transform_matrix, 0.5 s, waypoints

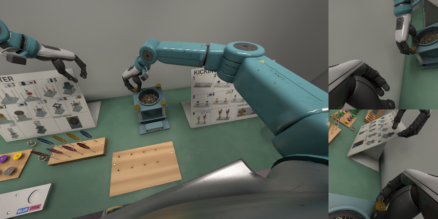R 599 -18 154, 0 -1 -100, 58 82 0, 17, tips 15 28 124, 21 59 125, 4 60 126. L 634 189 253, 0 0 -100, -59 80 0, 19, tips 15 -30 125, 21 -64 126, 4 -64 125. Base. Head -19 53. Camera 153 -24 536, 57 -20 -80, -33 -95 0
right matrix: -0.817 0.576 0.003 0.599 0.576 0.817 -0.006 -0.018 -0.006 -0.003 -1.000 0.154; gripper: 0.017; thumb: 0.015 0.028 0.124; index: 0.021 0.059 0.125; middle: 0.004 0.060 0.126
left matrix: -0.805 -0.594 0.001 0.634 -0.594 0.805 0.000 0.189 -0.001 -0.001 -1.000 0.253; gripper: 0.019; thumb: 0.015 -0.030 0.125; index: 0.021 -0.064 0.126; middle: 0.004 -0.064 0.125
base: 0.000 0.000 0.000
head: -0.331 0.921

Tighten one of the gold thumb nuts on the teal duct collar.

right matrix: -0.371 0.929 0.001 0.599 0.929 0.371 -0.004 -0.017 -0.004 0.000 -1.000 0.153; gripper: 0.002; thumb: 0.017 0.041 0.120; index: 0.020 0.049 0.121; middle: 0.005 0.054 0.123
left matrix: -0.805 -0.594 0.001 0.634 -0.594 0.805 -0.001 0.189 0.000 -0.002 -1.000 0.253; index: 0.021 -0.065 0.126
head: -0.329 0.921
